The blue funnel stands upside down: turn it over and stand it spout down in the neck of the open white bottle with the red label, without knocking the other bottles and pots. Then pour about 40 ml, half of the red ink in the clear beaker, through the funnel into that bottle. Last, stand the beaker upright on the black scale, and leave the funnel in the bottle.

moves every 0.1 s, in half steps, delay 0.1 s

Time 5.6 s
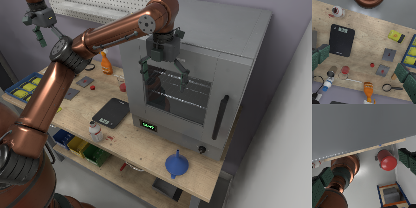C545 R504621395500600500588500453138e424594403 L382619459500600500412500547138e297570449

hold
R503498496499500498500
R510496489498502492460e493492499
R524492475497504484460e483482497
R536486460494506474460e476484501
R554480441491508462460e481500507
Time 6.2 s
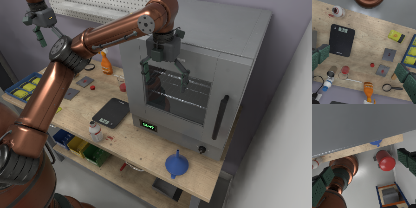C545 R506620393505600499587495452129e422592403 L382619459500600500412500547138e297570449

R572474423486510451460e483520515
R587470409481514442460e490538520
R596464400479514437460
R602460393475516434460
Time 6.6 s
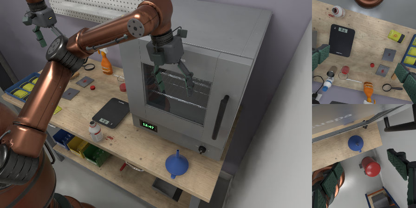C545 R520616379534593489578465448089e420596406 L382619459500600500412500547138e297570449

R606456389472514433463
R606456389470514432500 L499498498
R606456389466514434500
R604458392464512435500e537596513
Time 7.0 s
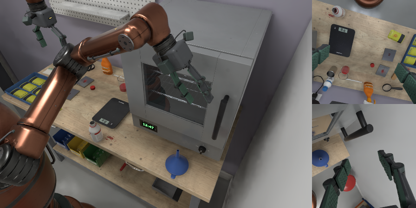C545 R535610363560576475559437449057e424608408 L382619459500600500412500547138e297570449

R598458395461512437500e544602508
R593462402457508439500
R586468407454508442500
R576480417451504444500
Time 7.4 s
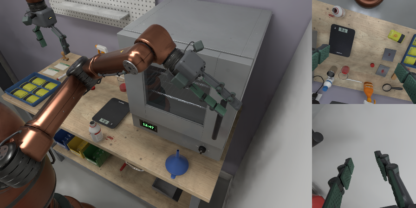C545 R550604347579545458531412463052e432624409 L382619458500600500412500547138e297570449

R566490424449504445500
R549506436445500446500
R533522449444498449500
R516542464444496452500
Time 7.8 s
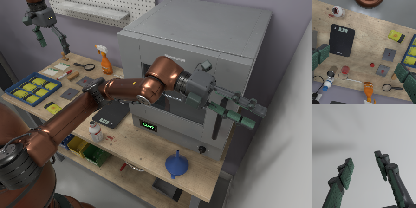C545 R562603334586504449500400493052e441653403 L382619459500600500412500547138e297570449

R499560476444494454500
R486578489445492455500
R474594497447488459500
R466606503446486462500
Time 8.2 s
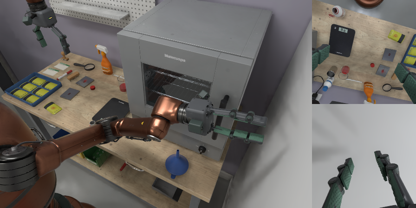C545 R561612332585472455478404518052e442694381 L382619459500600500412500547138e297570449

R457618507445482464500
R450632511443478465500
R442642517442474468500
R438646519441470470500e391602273
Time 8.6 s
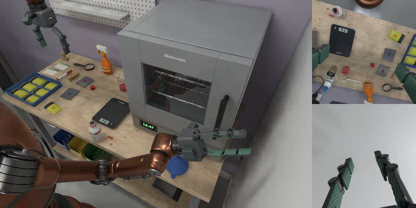C545 R553633333579443479456422545052e429723346 L382619459500600500412500547138e297570449

R433648521440466476500e390570300
R431648522439462480500
R428646526439460485500
R427644524439460489500
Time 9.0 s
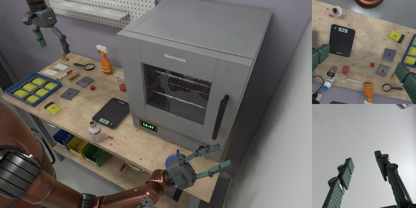C545 R544653336573432509440443556052e412732318 L382619459500600500412500547138e297570449

R427640524440458491500
R429636523439458494500
R432628524439456494500
R434622525438456496500
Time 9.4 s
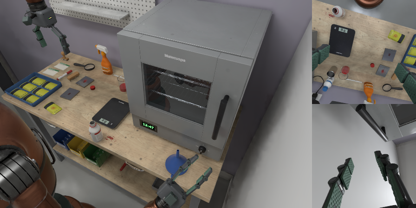C545 R532675341563437546425465556052e403731296 L382619458500600500412500547138e297570449

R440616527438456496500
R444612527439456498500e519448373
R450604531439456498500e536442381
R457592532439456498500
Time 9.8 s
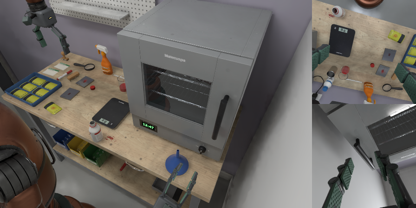C545 R522695346545460580411485543052e404724276 L382619458500600500412500547138e297570449

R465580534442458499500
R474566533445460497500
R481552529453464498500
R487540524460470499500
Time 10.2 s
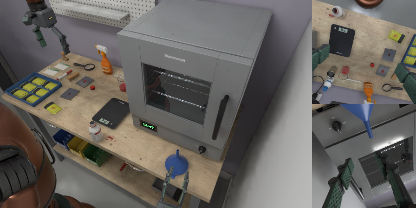C545 R517706351527483595404496526052e415715263 L382619458500600500412500547138e297570449

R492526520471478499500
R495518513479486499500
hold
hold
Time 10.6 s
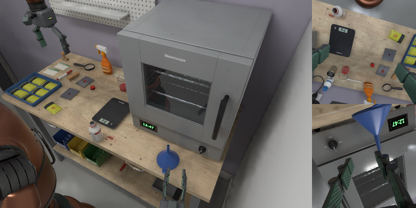C545 R516710354514499599401500514052e422709259 L382619458500600500412500547138e297570449

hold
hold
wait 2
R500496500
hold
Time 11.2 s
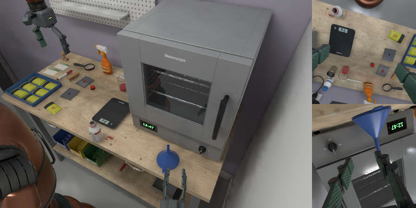C545 R516710354514500599401500514052e422709259 L382619458500600500412500547138e297570449

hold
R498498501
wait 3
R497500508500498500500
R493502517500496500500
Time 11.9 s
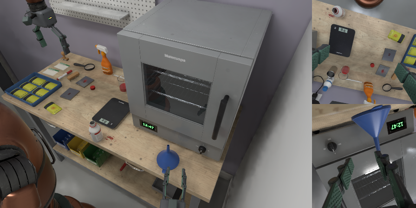C545 R516710354514500599401500514052e422709259 L382619458500600500412500547138e297570449

R486504536500490500500
R479506552500486500500
R474508570500480500500
R470510581500480500492
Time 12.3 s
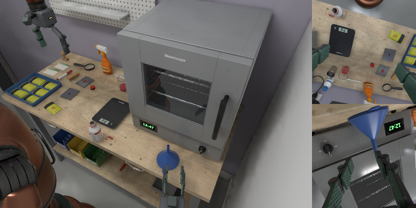C545 R514711360509500600400500509052e425710261 L382619458500600500412500547138e297570449

R473510586500480500500
R478510584500486500500
R484508578498490501500
R490506571
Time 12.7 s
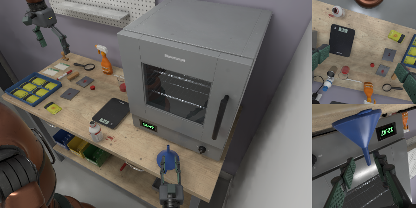C545 R510712374499499600400500499044e431711268 L382619458500600500412500547138e297570449

R495504563
R496504553
R497502539
R498502528
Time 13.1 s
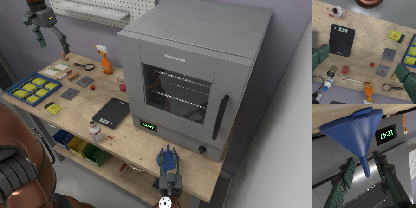C545 R509713384497500600400499497044e434713272 L382619458500600500412500547138e297570449

hold
R499500507
hold
hold
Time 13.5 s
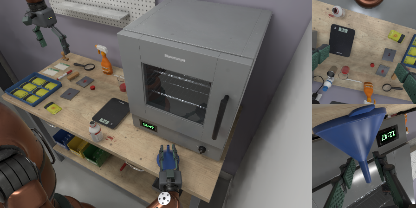C545 R509714386497500600400500497044e434713273 L382619458500600500412500547138e297570449

hold
R500498500500500500460
R500498500500500500460
R500498500500500500460
R500500500500500500461
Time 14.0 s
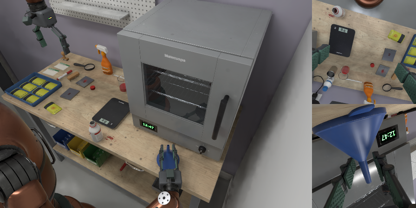C545 R509714386497500600400499497036e435713273 L382619458500600500412500547138e297570449

hold
hold
hold
hold
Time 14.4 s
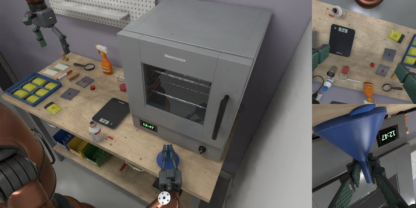C545 R509713386497500600400499497017e435713273 L382619458500600500412500547138e297570449

hold
hold
R499498498
R499494498
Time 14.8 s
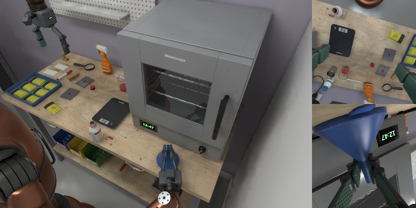C545 R509713386497500600400499497016e435713273 L382619458500600500412500547138e297570449

R496486500501500497500
R491474500504498494500
R479464501508498485500
R463456502513496476500
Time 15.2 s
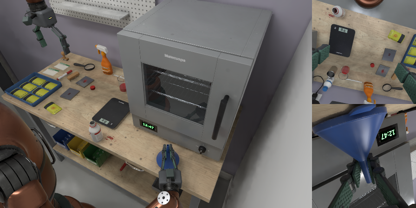C545 R508711386497500600400501497016e434713272 L382619458500600500412500547138e297570449

R445452502517496465500
R427450504522494454500
R414454506527494445500
R406458507530492439500
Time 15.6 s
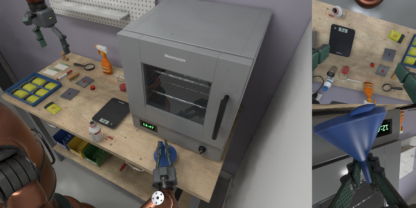C545 R499704387494491599402521496016e426717274 L382619458500600500412500547138e297570449

R402464509531492436500
R401468512531492434500
R401472516531494434500
R402474518532494433500
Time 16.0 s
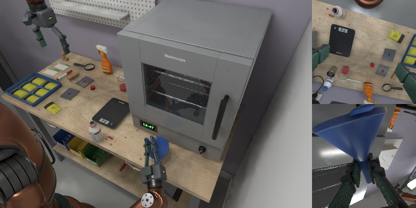C545 R484698388485479597416555499016e416724280 L382619458500600500412500547138e297570449

R406476521533494435500
R407478524533494435500
R408480526533494435500
R409480528532496433500
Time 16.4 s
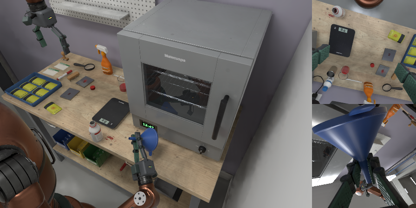C545 R468694392473469591441580510016e409729289 L382619459500600500412500547138e297570449

R410480530532496433500
R414480533533496435500
R414480534533496435500
R417480535534496437500
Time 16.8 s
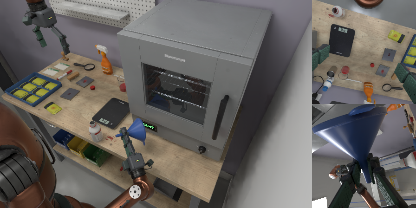C545 R454691397459466585474593525016e405731297 L382619458500600500412500547138e297570449

R416480538534496437500
R419480539534498437500e495510558
R422480540536498436500e495508558
R424480541536498436500e498506556
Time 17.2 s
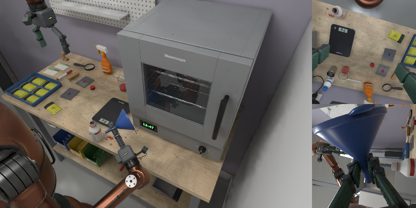C545 R441688403446467577506590543016e404733306 L382619458500600500412500547138e297570449

R426480540536498436500e504504554
R428482539536498436500
R432484539537498438500
R434486538537498438500
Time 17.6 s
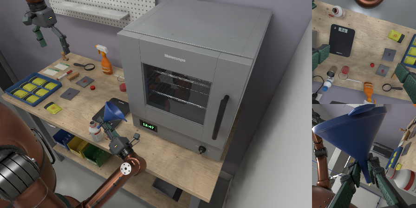C545 R429685410434473571535572560016e405733314 L382619458500600500412500547138e297570449

R440490538537498438500
R443496534537498438500
R451502532537498438500e511496541
R456510528535498439500e511496537
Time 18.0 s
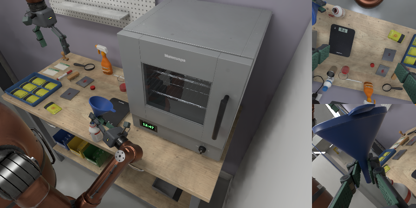C545 R419684416426484565554542572016e407733321 L382619459500600500412500547138e297570449

R463512524531498445500e508496531
R471514518528498451500
R480512514522498463500
R486510509516498473500
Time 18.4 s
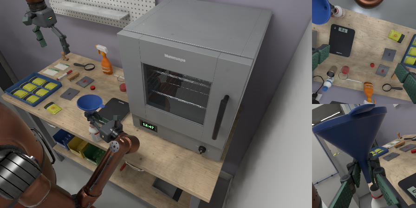C545 R413686420422496562562511578016e408733325 L382619459500600500412500547138e297570449

R492508506510500484500
hold
hold
hold
